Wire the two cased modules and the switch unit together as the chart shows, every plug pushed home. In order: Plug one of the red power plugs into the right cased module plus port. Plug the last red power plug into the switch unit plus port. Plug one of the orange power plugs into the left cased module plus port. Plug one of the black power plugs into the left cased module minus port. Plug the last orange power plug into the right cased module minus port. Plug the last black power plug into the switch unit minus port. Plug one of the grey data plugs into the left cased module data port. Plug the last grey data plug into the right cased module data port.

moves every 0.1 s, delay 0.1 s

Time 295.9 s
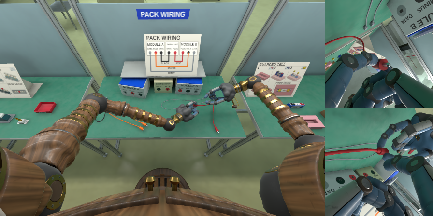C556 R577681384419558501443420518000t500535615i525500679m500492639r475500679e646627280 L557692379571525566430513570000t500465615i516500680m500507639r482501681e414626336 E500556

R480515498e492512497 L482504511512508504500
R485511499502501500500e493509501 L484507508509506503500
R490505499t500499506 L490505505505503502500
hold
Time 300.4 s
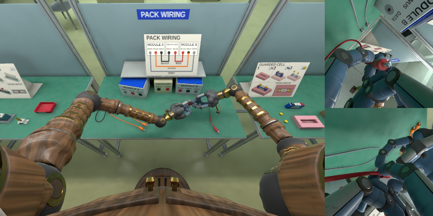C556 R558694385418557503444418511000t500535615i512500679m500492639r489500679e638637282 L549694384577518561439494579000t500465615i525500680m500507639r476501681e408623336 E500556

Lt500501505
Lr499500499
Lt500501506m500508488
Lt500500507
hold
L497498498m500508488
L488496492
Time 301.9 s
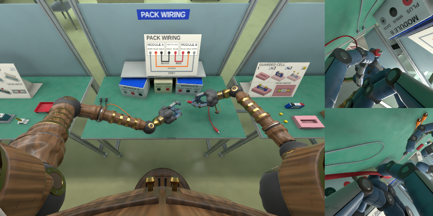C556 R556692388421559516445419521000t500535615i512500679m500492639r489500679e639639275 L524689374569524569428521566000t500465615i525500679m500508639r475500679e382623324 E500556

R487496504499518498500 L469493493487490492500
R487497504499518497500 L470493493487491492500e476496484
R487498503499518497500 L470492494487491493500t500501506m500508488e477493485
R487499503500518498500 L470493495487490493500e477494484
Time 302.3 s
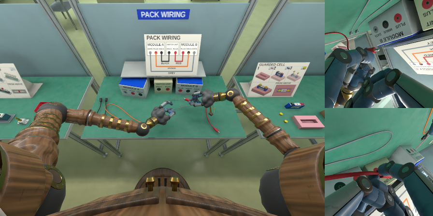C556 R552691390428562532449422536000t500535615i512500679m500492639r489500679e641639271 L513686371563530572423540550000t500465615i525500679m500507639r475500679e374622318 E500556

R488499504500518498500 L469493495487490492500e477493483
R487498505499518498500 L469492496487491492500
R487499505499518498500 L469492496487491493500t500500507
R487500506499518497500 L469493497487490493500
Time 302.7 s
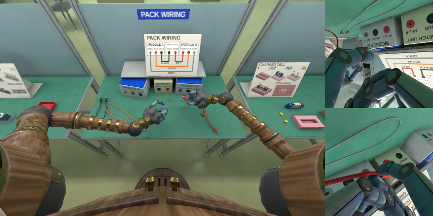C556 R546691394443565551460424551000t500535615i512500679m500492639r489500679e637645267 L497683369555539574423559526000t500465615i525500679m500508639r475500679e360618308 E500556

R488500506499518497500 L469493497487490493500
R488500506499518497500 L470493497487491492500e480483485
R489501507499518497500 L470492497487491492500
R490502508499519497500 L469493498487490493500t500501506
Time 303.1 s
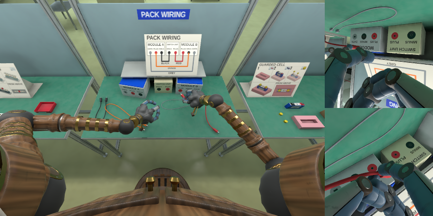C556 R542691398460567562472426562000t500535615i512500679m500492639r489500679e622659266 L484680368549548573429570502000t500465615i525500679m500507639r475500679e351611300 E500556

R490502508499519497500 L470493498487490493500t500501505
R490503508499518497500 L470492499487491493500
R492503509499518496500 L469492499487491493500t500501506
R493504509499519496500 L470493499487491493500t500500507e484470489
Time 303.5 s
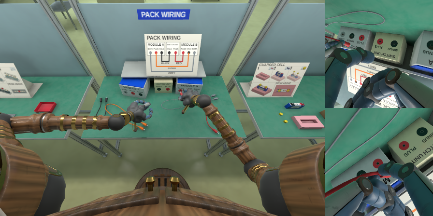C556 R538692402481570569488428569000t500535615i512500679m500492639r489500679e604669268 L470678368544557569439576477000t500465615i525500679m500508639r475500679e343602292 E500556

R494505509499519497500 L470493499487491493500e486467491
R496507511499517497500 L470493500486491493500
R497507512499513497500 L471492500487491493500
R499505507500508498500 L473493500490492494500
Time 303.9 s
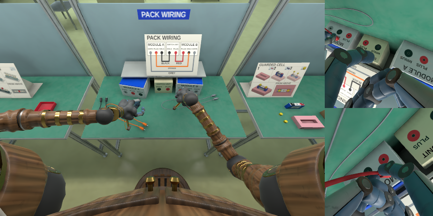C556 R537694407500571570502430571000t500535615i512500679m500492639r489500679e593672273 L458675368542565563451575456000t500465615i525500679m500508639r475500679e338591288 E500556

R501502501 L478494500493495496500t500501506
L488496499496498498500
hold
hold
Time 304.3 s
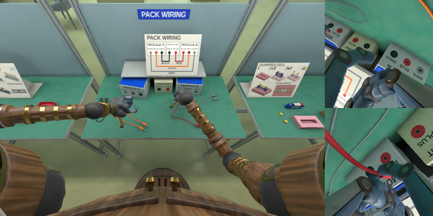C556 R537695409506571570506430571000t500535615i512500679m500492639r489500679e590672276 L448673368542569559460572443000t500465615i525500679m500508639r475500679e335581284 E500556

Lt500500507
hold
hold
R502499498
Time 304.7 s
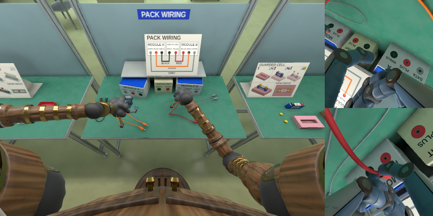C556 R537695409506571570505430571000t500535615i512500679m500492639r489500679e590672276 L448673368542569559460572443000t500465615i525500679m500508639r475500679e334581284 E500556

R503500498 L502500498
Lt500501506
hold
hold
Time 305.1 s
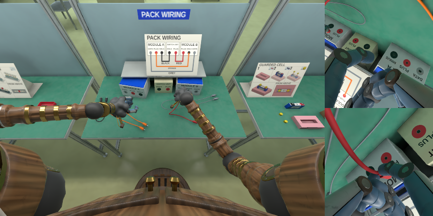C556 R537696409506571570505430571000t500535615i512500679m500492639r489500679e590672276 L448674367542569559460572443000t500465615i525500679m500507639r475500679e334581284 E500556

R501508501499500501500
R501517503498500501500 Lt500500507
R501522505497499500500e503496509
R501522508497499500500e504494513
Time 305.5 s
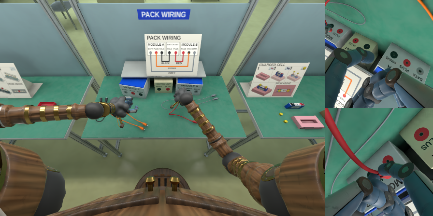C556 R537701410505573568506431573000t500535615i512500679m500492639r489500679e590671277 L448674368542569559460572443000t500465615i525500679m500508639r475500679e335581284 E500556

R502518512497500501500e503493516 Lt500501507
R502513513498500501500e503493517
R502507511 Lt500501506
R502503508
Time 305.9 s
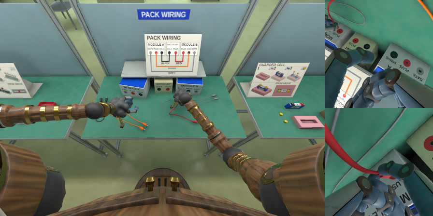C556 R538709415505575565506434575000t500535614i512500679m500492639r489500679e591669283 L448674367542569559460572443000t500465615i525500679m500507639r475500679e334581284 E500556

R501500504
R501499501
Lt500500507
hold
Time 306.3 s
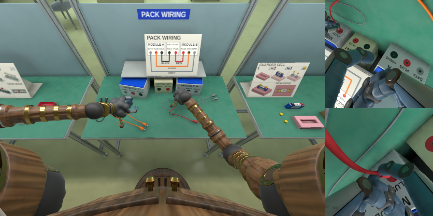C556 R538709417505575566506434575000t500535615i512500679m500492639r489500679e591668284 L448674367542569559460572443000t500465615i525500679m500508639r475500679e334581284 E500556

hold
hold
hold
Lt500501506
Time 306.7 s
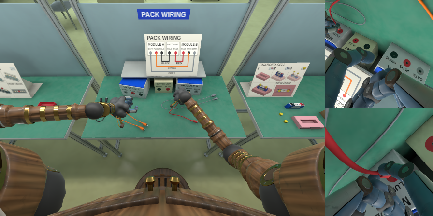C556 R538709418505575566506434575000t500535614i512500679m500492639r489500679e591668284 L448674367542569559460572443000t500465615i525500679m500507639r475500679e334581284 E500556

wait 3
Lt500500507
hold
hold
Lt500501507
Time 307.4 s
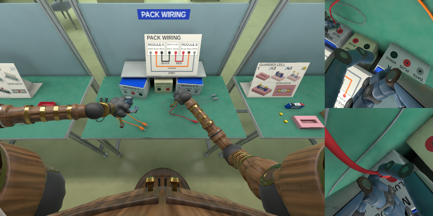C556 R538709418505575566506434575000t500535615i512500679m500492639r489500679e591668284 L448674367542569559460572443000t500465615i525500679m500508639r475500679e334581284 E500556

hold
Lt500501506
R501497502
R502496504
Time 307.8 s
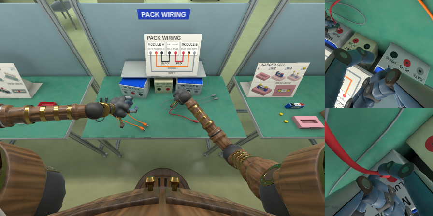C556 R538709418505575566506434575000t500535615i512500679m500492639r489500679e591668285 L448674367542569559460572443000t500465615i525500679m500508639r475500679e334581284 E500556

R502497505
R502499505 Lt500500507
R502500506
R501501505
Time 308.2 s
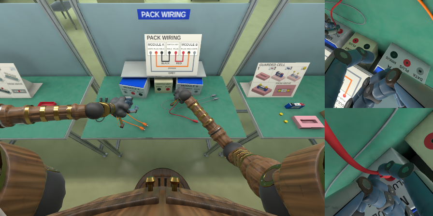C556 R538709420505575565506434575000t500535615i512499679m500492639r489499679e592667287 L448674367542569559460572443000t500465615i525500679m500508639r475500679e334581284 E500556

hold
hold
Lt500501506
hold
R503500502
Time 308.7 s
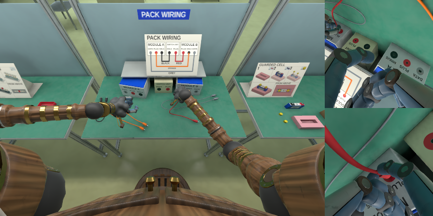C556 R538709421505575565506434575000t500535614i512498679m500492639r489498678e592666288 L448674368542569559460572443000t500465615i525500679m500507639r475500679e334581284 E500556

R503500505
R503499508 Lt500500507
R503499510
R503498509
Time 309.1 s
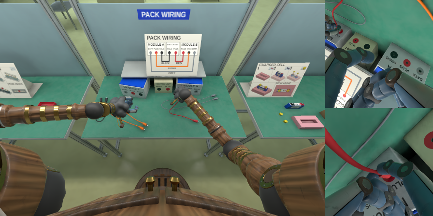C556 R538709423505576565506434575000t500535615i512496679m500492639r489496678e592666290 L448674368542569559460572443000t500465615i525500679m500508639r475500679e335581284 E500556

R504498510 Lt500501507
R505498511i488507493r512508493
R505498512r512508493 Lt500501506
R505499512
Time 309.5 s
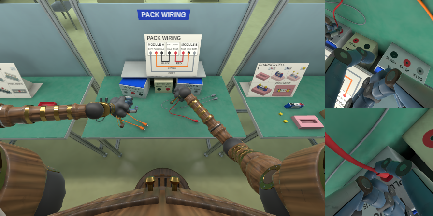C556 R538709426504576565506435576000t500535614i512491678m500492639r489491678e592664293 L448674368542569559460572444000t500465615i525500679m500508640r475500679e335581285 E500556

Ri487510494
Rt500499506
Lt500500507
R504501507
R504501506
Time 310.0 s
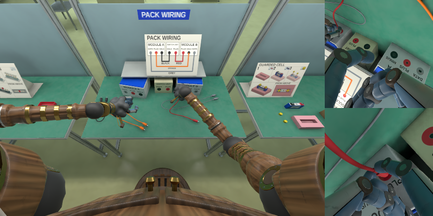C556 R538708427504576565506435576000t500535615i512491678m500492639r489491677e592664295 L448674368542569559460572443000t500465615i525500679m500508639r475500679e335581285 E500556

R502503499e502500499
R501504494e501503493
R501504494 Lt500501506
R501502496
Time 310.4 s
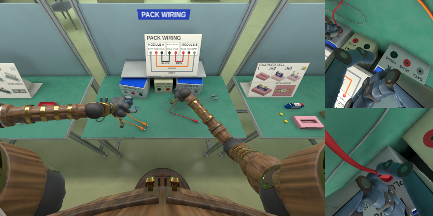C556 R538709424504576565506435575000t500534614i511498678m500492639r488498678e592665291 L448674368542569559460572443000t500465615i525500679m500507639r475500679e335581284 E500556

R502500501t500500507m500492488r513501493
R502500504t500500506i487500493
R502500504 Lt500501507
Ri488502493
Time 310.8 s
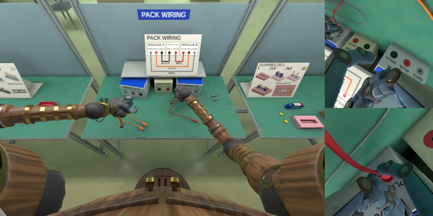C556 R538709425505575565506434575000t500535615i511497678m500492640r488497678e592665292 L448674368542569559460572443000t500465615i525500679m500508639r475500679e335581284 E500556

Lt500500507
Rt500500507r513503493
Ri508500501r492500501
Lt500501506
Ri508500501r492500501
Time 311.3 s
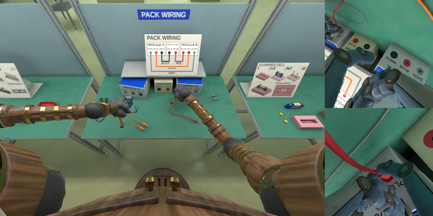C556 R538709425505576565506434575000t500535614i512497678m500492639r488497678e592665292 L448674368542569559460572443000t500465615i525500679m500507640r475500679e335581284 E500556

Ri508501500r492501500
Rt500499506i508501500m500492488r492500500
Ri507501500r494501500 Lt500500507
Ri504502501r496502501
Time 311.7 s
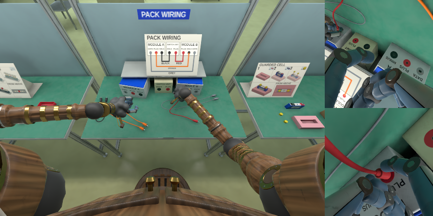C556 R538710425505575566506434575000t500535615i521497678m500492639r479497678e592664291 L448674367542569559460572443000t500465615i525500679m500508639r475500679e334581283 E500556

Ri501502500
Rt500500507r500502500
Ri499501500
Rm500492488 Lt500501506
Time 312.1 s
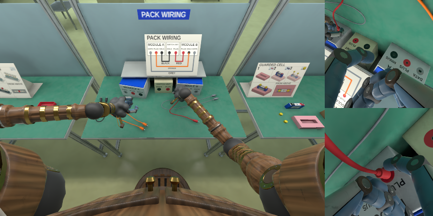C556 R538710425505575566506434575000t500535614i525499679m500492639r475499679e592665292 L448674367542569559460572443000t500465615i525500679m500507640r475500679e334581283 E500556

hold
hold
R502489491t500499506
R504480482500498500500 Lt500501507
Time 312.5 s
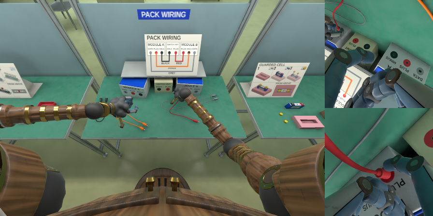C556 R538708424505575566506434575000t500535615i525500679m500492640r475499678e592665290 L448674367542569559460572443000t500465615i525500679m500508639r475500679e334581283 E500556

R508477475500493500500e513504481
R511479471500488500500
R513484470500485500500t500500507
R513489472499483500500 Lt500500507
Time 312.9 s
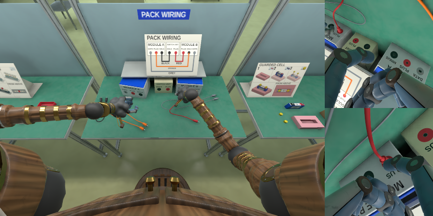C556 R541699414496575566496434575000t500535614i525500679m500492639r475500678e597667282 L448674367542569559460572443000t500465615i525500679m500508639r475500679e334581283 E500556

R514492473499482500500e530494478 Lt500500506
R515494472499482500500e536489479 L501500500
R515495471499482501500
R516496471499481501500t500499506
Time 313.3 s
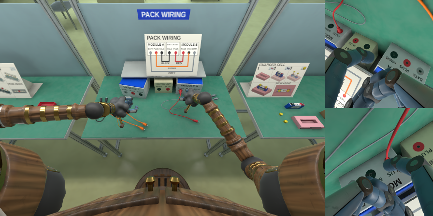C556 R546696402479575563476433571000t500535615i525500679m500492640r475500678e609666269 L448674368542569559460572443000t500465615i525500679m500508639r475500679e334581284 E500556

R516498470499481501500 Lt500501507
R517500470499481501500
R517501471499481501500
R517502472499481500500t500500507
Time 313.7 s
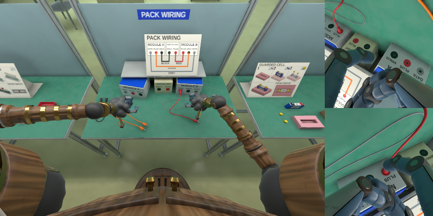C556 R552695389463574555458433561000t500535614i525500679m500492639r475500678e625658260 L448674368542569559460572443000t500465614i525500679m500508639r475500679e334581284 E500556

R516504472499481500500
R516505472499481501500 Lt500500506
R517507473499481501500
R517508474499481501500
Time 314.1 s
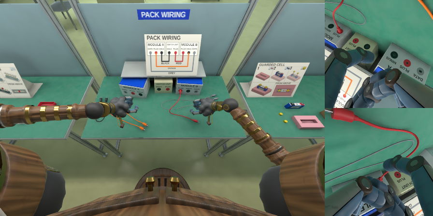C556 R558697377449575543442433547000t500535615i525500679m500492639r475500678e639646254 L448674368542569559460572443000t500465615i525500679m500508640r475500679e334581284 E500556

R515511474500481501500t500499506
R515514476500482501500 Lt500501507
R512517481499485500500
R508518486499489500500
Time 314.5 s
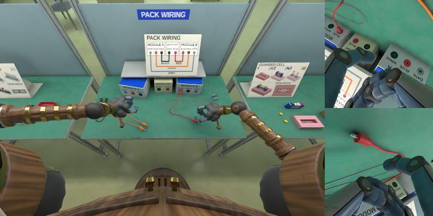C556 R565703366439574528432433530000t500535615i525500679m500492639r475500678e646638250 L448674368542569559460572443000t500465614i525500679m500508639r475500679e334581284 E500556

R503512493500494500500t500500507
R501504497 Lt500500507
Lt500500506
R501499499499500500500
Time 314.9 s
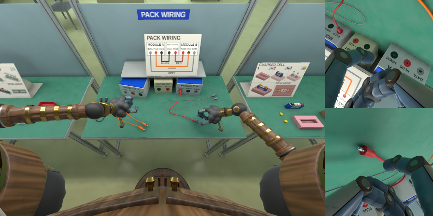C556 R566707363437574523430433525000t500535614i525500679m500492639r475500678e647638250 L448674368542569559460572443000t500465615i525500679m500508640r475500679e334581284 E500556

hold
Rt500499506
Lt500501507
hold
R499500499
Rt500500507 L499499499
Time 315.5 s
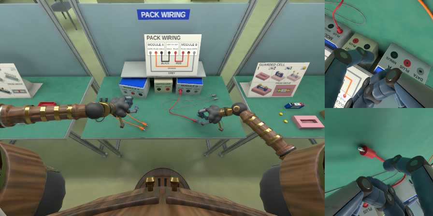C556 R566707364437574523430433525000t500535615i525500679m500492639r475500678e647638251 L448674368542569559460572443000t500465614i525500679m500508639r475500679e334581284 E500556

hold
Lt500500506
hold
Lt500501506
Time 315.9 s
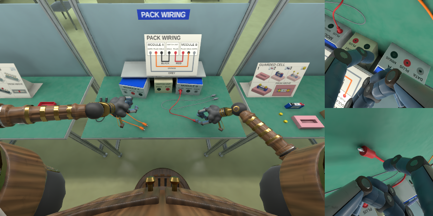C556 R566707364437574523430433525000t500535615i525500679m500492639r475500678e647638251 L448674368542569559460572443000t500465615i525500679m500508640r475500679e334581284 E500556

R500504499500501500500t500499506
R499515498501503500500 Lt500500507
R499522498501505501500
R499523498500504501500 Lm500508488
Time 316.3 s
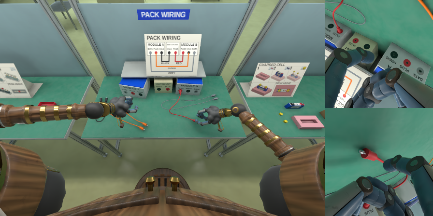C556 R566712363437574525431433527000t500535615i525500679m500492639r475500678e644641249 L448674368542569559460572443000t500465615i525500679m500508639r475500679e334581284 E500556

R500520498500502500500t500500507
R501516499
R500510499 Lt500501506m500508488
R499504499
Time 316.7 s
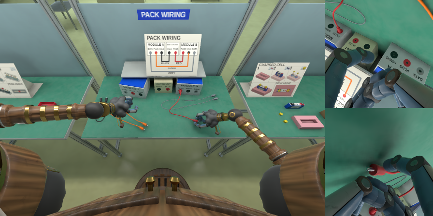C556 R566720363438573527433432529000t500535614i525500679m500492639r475500678e642644248 L448674368542569559460572443000t500465615i525500679m500507640r475500679e334581284 E500556

Rr500500501
Rt500499506i501499500
R500500499i502499501r500500502 Lt500500507
Ri492499500r508499500
Lm500508488
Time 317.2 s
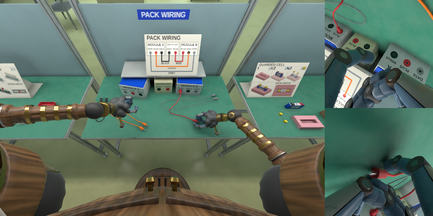C556 R566721364438574527432432529000t500535615i524500679m500492639r476501679e641645248 L448674368542569559460572443000t500465615i525500679m500508639r475500679e334581284 E500556

Rt500500507r508497500
Rr508496499
Rr508496499 Lt500501506
Rr510495497 Lm500508488
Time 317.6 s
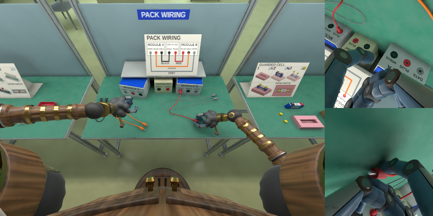C556 R566720364438573527433432529000t500535614i519501680m500492639r483501680e642644248 L448674368542569559460572443000t500465615i525500679m500507640r475500679e334581284 E500556

hold
Rt500499506i496499498
Ri495499498r507495497 Lt500500507
Lm500508488
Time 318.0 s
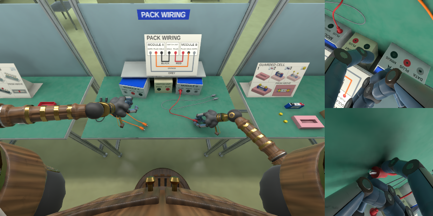C556 R566720364438573527433432529000t500535615i520501680m500492640r485501681e642644248 L448674368542569559460572443000t500465615i525500679m500508639r475500679e334581284 E500556

Ri495499497
Rt500500507 Lt500501507
hold
Lt500501506
Ri494500498
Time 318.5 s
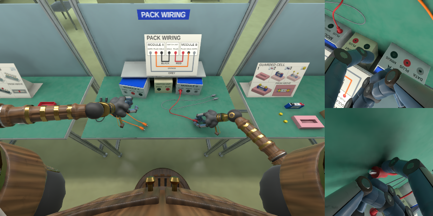C556 R566720364438573527433432529000t500535614i520500680m500492639r485501681e642645248 L448674368542569559460572443000t500465615i525500679m500508640r475500679e334581284 E500556

R499497498498500500500 L505500497501501500500
R499487498496499500500t500499506e508491510 L516502495503504501500e505510508
R500479499493499501500i493500497e511485518 L529503492506508502500t500500507e508519513
R501478500488498501500i494500497r507500497e511483528 L539504490508511502500e511527515
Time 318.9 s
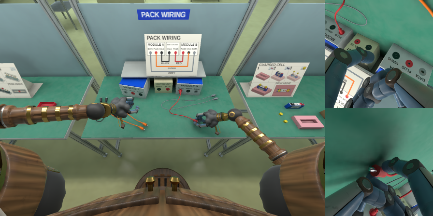C556 R566718363438574525432433531000t500535615i520500680m500492640r485496681e643643249 L451674367543568559458573446000t500465615i525500679m500508639r475500679e335583285 E500556

R502480501485497502500i494499497e508483535 L544505489510512502500e514531517
R501482501484496502500t500500507 L548506489510513502500e517532520
R501483500483496502500r508500497 L549506489510514502500e520532521
R501483499483497502500i494499497 L548506488510514502500t500501506e523529523
